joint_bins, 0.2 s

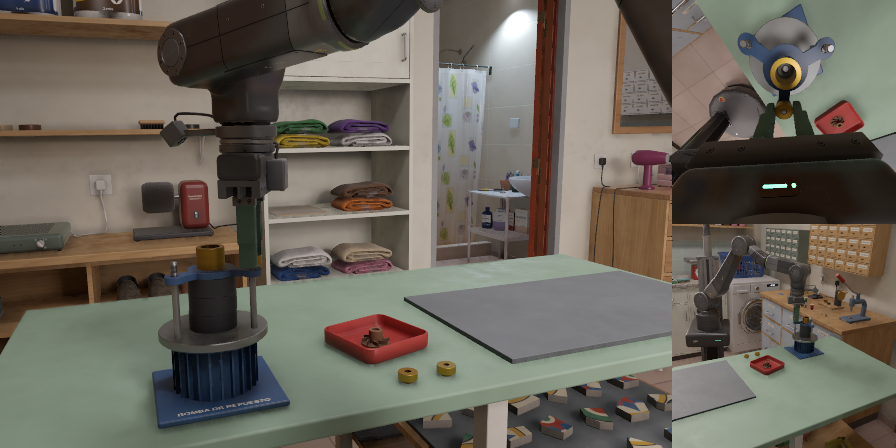R joints -52 46 51 0 83 144, 495 460 178, 0 0 -100, 100 -3 0, 25. Torso joints 430. Camera -165 350 318, 99 1 -16, 1 -100 -1

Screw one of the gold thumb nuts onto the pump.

128 128 128 128 128 128 90 128
